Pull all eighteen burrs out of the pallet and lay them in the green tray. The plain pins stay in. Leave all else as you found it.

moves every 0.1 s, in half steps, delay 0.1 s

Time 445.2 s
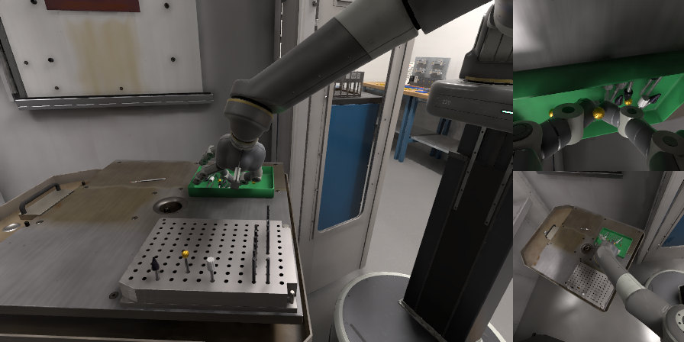C525 R485582411483580557403476503000t500486675i530594676m500509678r470595676e573474333

R500500500t500497500m500503500
R498474487492498499500t500496500m500504500
R497448471482498498500t500489500i500514492m500511500r500515492
R493440453474496497500t500492500i500517491r500517491e504406531
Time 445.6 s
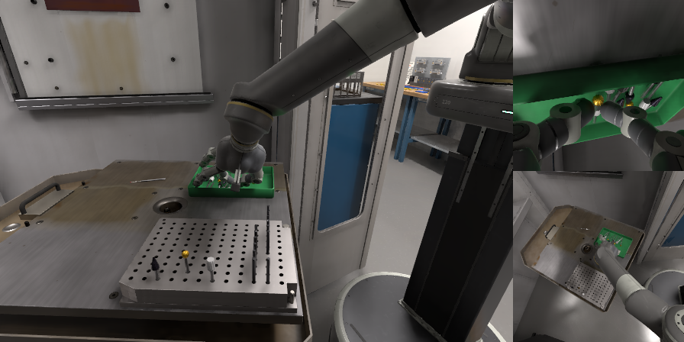C525 R486582411483580557403477503005t500484676i530596676m500512678r470595676e573472334

R488446432467494497500i500517490r500517490e505404540
R487454419463496497500i500515489r500516489e500410549
R485462416461496497500i500513490r500514490e496424554
R484470414462494495500i500510492r500510492
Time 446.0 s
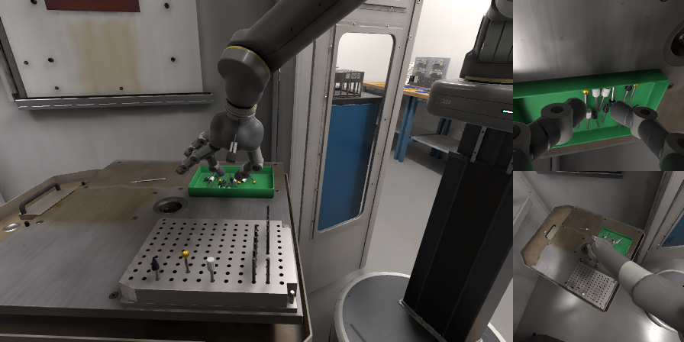C525 R483569395482592535402479505023t500476676i530614665m500522678r470614666e574452342

R486476408462494495500r500505496
R487480406461494497500i500502498r500502498
R487486406461494497500r500504496
R484492407462494495500r500503497
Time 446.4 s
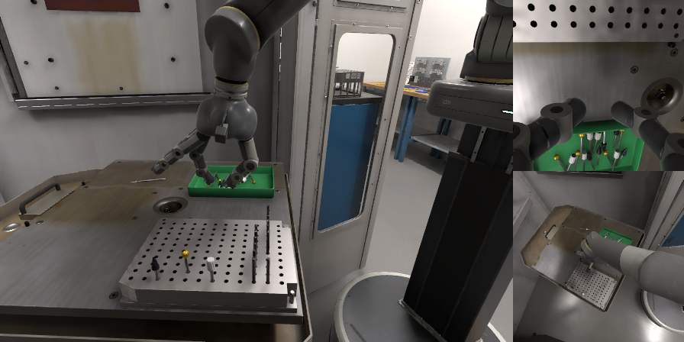C525 R481563375484598507402484505024t500475676i530624658m500523678r470622660e572441353

R483496407461494497500r500504497
R484500407461494497500r500504496e471502539
R486506408461494497500r500503497e469512533
R484512407461494497500r500501499e463522533
